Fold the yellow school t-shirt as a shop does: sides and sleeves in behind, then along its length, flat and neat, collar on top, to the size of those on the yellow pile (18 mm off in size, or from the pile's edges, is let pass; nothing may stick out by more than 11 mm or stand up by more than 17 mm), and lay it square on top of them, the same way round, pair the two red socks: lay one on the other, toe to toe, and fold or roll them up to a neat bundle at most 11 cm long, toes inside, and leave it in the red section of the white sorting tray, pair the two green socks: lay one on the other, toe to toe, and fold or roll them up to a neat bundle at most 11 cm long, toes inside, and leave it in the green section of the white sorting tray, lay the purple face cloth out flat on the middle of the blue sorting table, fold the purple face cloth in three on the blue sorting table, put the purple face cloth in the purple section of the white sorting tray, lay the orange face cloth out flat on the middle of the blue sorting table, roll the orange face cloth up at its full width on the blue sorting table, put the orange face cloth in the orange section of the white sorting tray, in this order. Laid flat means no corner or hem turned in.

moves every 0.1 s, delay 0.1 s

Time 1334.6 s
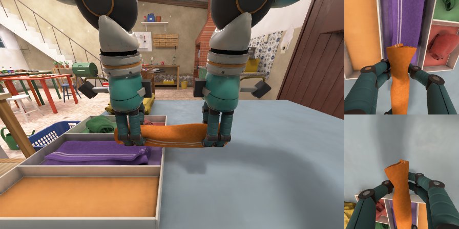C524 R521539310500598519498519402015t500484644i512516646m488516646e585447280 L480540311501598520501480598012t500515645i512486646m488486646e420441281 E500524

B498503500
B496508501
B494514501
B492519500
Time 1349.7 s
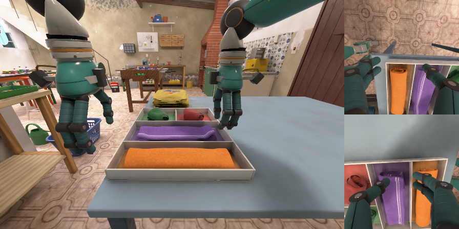C524 R534540332500600498499498400045t500468646i512530647m488530647e582457283 L458536310500600505500495600090t500554646i512447647m488447647e402441274 E500524

R489510514t500505500i500495500m500495500
R491511512t500503499i500498499m500498499
R494509509t500506498i500495499m500496499
R495506507500500500500t500502500i500499500m500499500
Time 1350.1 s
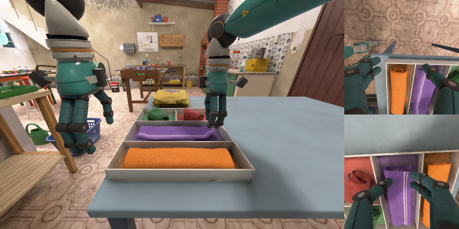C524 R530544338500600498500498400035t500473645i512525646m488526646e576462285 L458536310500600505500495600090t500554646i512447647m488447647e402441274 E500524

R497503504t500504500i500497500m500497500
R499502501t500498501i500501501m500501501
Rt500499501m500500501
hold
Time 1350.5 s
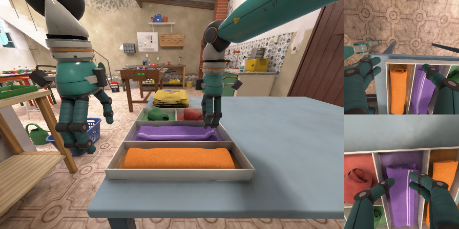C524 R529545339500600498499498400031t500476645i512523647m488524646e574463286 L458536310500600505500495600090t500554646i512447647m488447647e402441274 E500524

Rt500499500i500501500
R501502500
R502504499
R502505499
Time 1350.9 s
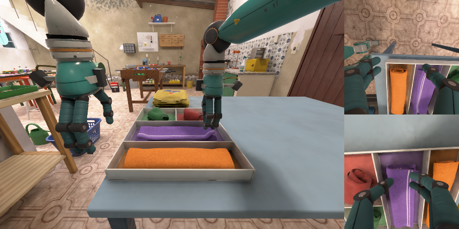C524 R529546339500600498499498400033t500474645i512524647m488524647e574463286 L458536310500600505500495600090t500554646i512447647m488447647e402441274 E500524

R501505499
R501506499
R501506498
R501506499500501501500
